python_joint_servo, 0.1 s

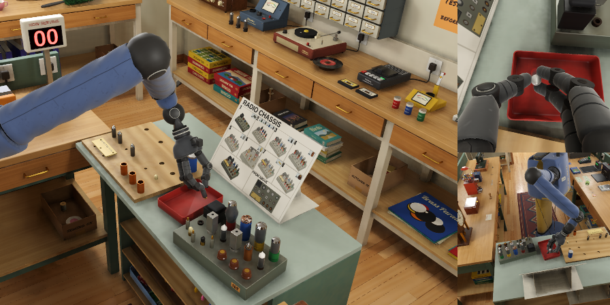R joints -21 123 -10 106 -81 5 -29, 437 -839 67, -38 -44 -82, -76 65 0, 4, tips 0 -14 176, 15 14 178, -15 11 178. Torso joints 606. Base. Camera -1025 -982 1127, 85 3 -53, 8 -99 6
arm.servo_j([-0.372, 2.145, -0.180, 1.857, -1.408, 0.079, -0.508])
arm.gripper.move(0.004)
arm.move_thumb(0.000, -0.014, 0.176)
arm.move_index(0.015, 0.014, 0.178)
arm.move_middle(-0.015, 0.011, 0.178)
torso.move(0.606)
base.move(0.000, 0.000, 0.000)

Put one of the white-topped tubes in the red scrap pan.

arm.servo_j([-0.433, 2.168, -0.171, 1.860, -1.387, 0.062, -0.473])
arm.gripper.move(0.000)
arm.move_thumb(0.000, -0.006, 0.173)
arm.move_index(0.015, 0.007, 0.176)
arm.move_middle(-0.015, 0.005, 0.176)
